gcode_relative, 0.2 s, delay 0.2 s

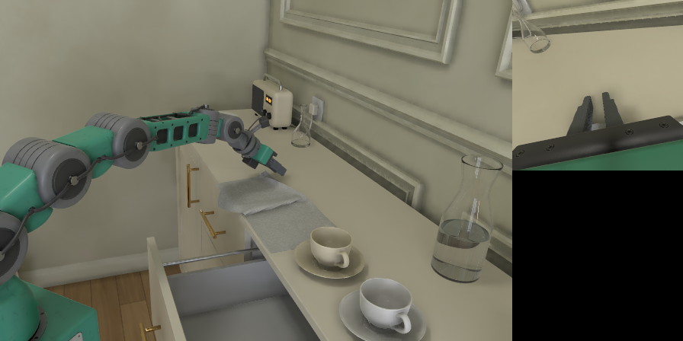R 905 -154 884, 69 -33 -64, -43 -90 0, 20. Camera -287 -602 1418, 84 37 -39, 42 -91 4

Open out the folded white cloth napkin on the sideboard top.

G91 G1 X-18.6 Y8.2 Z6.6 A2.0 B5.7 C4.3 S25.8
